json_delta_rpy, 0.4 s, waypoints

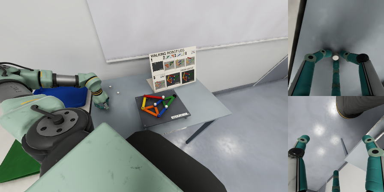R 384 -303 349, 0 0 -100, 56 83 0, 142, tips 0 -82 147, 71 41 147, -71 41 147. L 234 513 15, 0 0 -100, 93 36 0, 26, tips 0 20 146, 19 -10 146, -19 -10 147. Base. Head 37 48. Camera 86 48 585, 53 40 -75, 61 -79 0

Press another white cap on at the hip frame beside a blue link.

{"right": {"position": {"x": 0.1, "y": 0.3, "z": 0.0}, "index": {"index_x": -0.1, "index_y": 0.0, "index_z": 0.0}, "middle": {"middle_x": 0.1, "middle_y": 0.0, "middle_z": 0.0}}, "left": {"position": {"x": -0.1, "y": 0.7, "z": -1.0}, "rotation": {"roll": 0.1, "pitch": 0.0, "yaw": 0.1}, "grip": 0.08, "thumb": {"thumb_x": 0.0, "thumb_y": -7.4, "thumb_z": 0.0}, "index": {"index_x": -6.4, "index_y": 3.2, "index_z": 0.0}, "middle": {"middle_x": 6.7, "middle_y": 3.7, "middle_z": 0.0}}, "base": {"forward": -0.1, "left": 0.1, "turn_left": 0.0}}
